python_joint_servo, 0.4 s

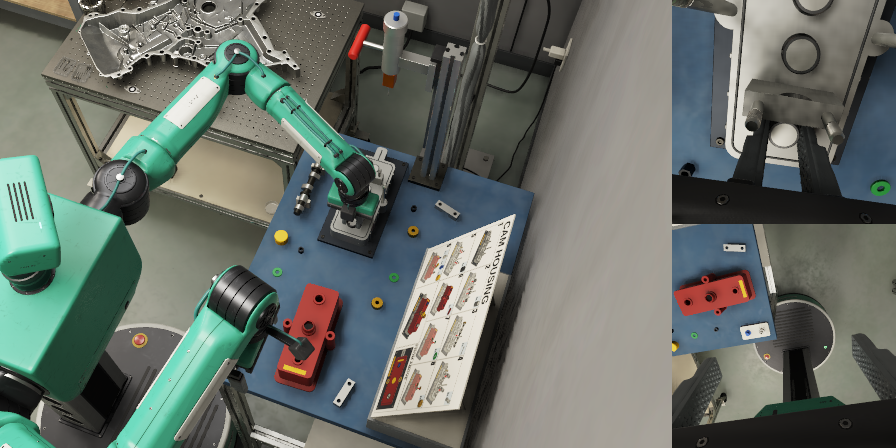R joints 126 15 -79 77 -57 115 -107, 501 -18 524, 0 0 -100, 0 -100 0, 110. L joints 79 81 -88 107 85 -82 116, 490 500 59, 0 0 -100, 100 0 0, 24. Torso joints 627. Base. Camera 747 -351 1672, -16 45 -88, 94 34 1
right.servo_j([2.200, 0.259, -1.383, 1.352, -1.003, 1.999, -1.863])
right.gripper.move(0.110)
left.servo_j([1.372, 1.420, -1.528, 1.875, 1.490, -1.428, 2.029])
left.gripper.move(0.024)
torso.move(0.627)
base.move(0.000, 0.000, 0.000)

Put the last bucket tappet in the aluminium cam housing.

left.servo_j([1.372, 1.421, -1.528, 1.874, 1.493, -1.429, 2.026])
left.gripper.move(0.038)
